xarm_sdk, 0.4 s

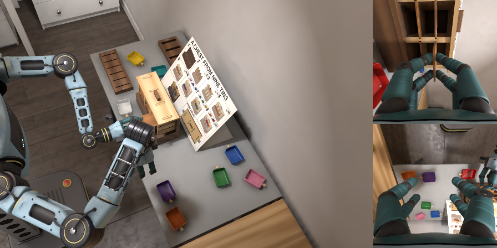R 474 -278 290, 0 0 -100, 0 100 0, 60, tips 19 -38 131, 19 38 131, -19 38 131, -19 -38 131. L 553 -45 142, 100 1 -5, 5 -1 100, 0, tips 19 6 131, 19 -8 131, -19 -7 131, -19 7 130. Base. Camera 341 -724 1352, 27 43 -86, 91 -41 8
right.set_servo_cartesian([473.8, -277.9, 290.1, 179.9, -0.1, -179.9])
right.set_gripper_position(456)
right.move_thumb(18.6, -38.3, 131.1)
right.move_index(18.6, 37.9, 130.9)
right.move_middle(-18.6, 37.8, 130.6)
right.move_ring(-18.6, -37.9, 130.6)
left.set_servo_cartesian([552.8, -44.9, 142.1, 92.9, -0.9, 90.8])
left.set_gripper_position(0)
left.move_thumb(18.6, 5.9, 130.8)
left.move_index(18.6, -7.5, 130.9)
left.move_middle(-18.6, -6.7, 131.0)
left.move_ring(-18.6, 6.7, 130.2)
base.move(0.0, 0.0, 0.0)

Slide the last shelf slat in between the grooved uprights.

right.set_servo_cartesian([474.0, -278.0, 290.0, 179.9, -0.1, -179.9])
right.set_gripper_position(458)
right.move_thumb(18.6, -37.8, 130.9)
right.move_index(18.6, 37.7, 130.9)
right.move_middle(-18.6, 37.7, 130.7)
right.move_ring(-18.6, -37.7, 130.7)
left.set_servo_cartesian([594.3, -46.1, 141.8, 92.3, -1.4, 91.5])
left.set_gripper_position(1)
left.move_thumb(18.6, -17.2, 116.8)
left.move_index(18.6, 27.2, 105.3)
left.move_middle(-18.6, 28.6, 105.4)
left.move_ring(-18.6, -25.3, 107.0)
base.move(-0.1, 0.0, 0.0)
